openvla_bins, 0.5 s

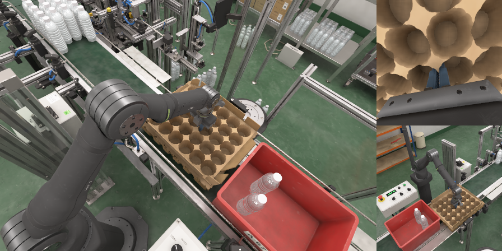R 56 9 926, -9 53 84, 72 62 -32, 4. Camera 846, 9 -51 -85

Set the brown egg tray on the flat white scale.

128 128 129 128 128 128 93
